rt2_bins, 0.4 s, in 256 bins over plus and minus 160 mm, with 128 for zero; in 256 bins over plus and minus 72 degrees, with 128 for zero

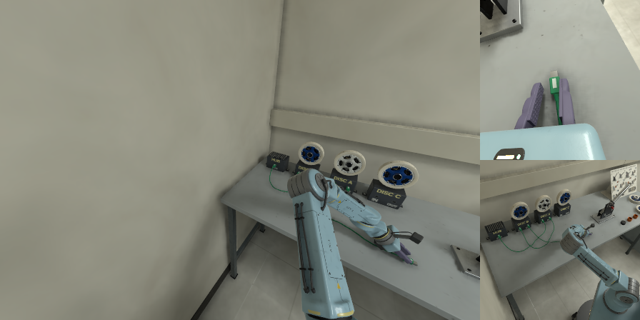R 375 -418 20, -50 -67 -54, -80 60 0, 27. Base. Camera 31 186 626, 87 1 -50, 1 -100 0

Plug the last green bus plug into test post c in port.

0 128 127 125 128 128 128 160 128 128 128
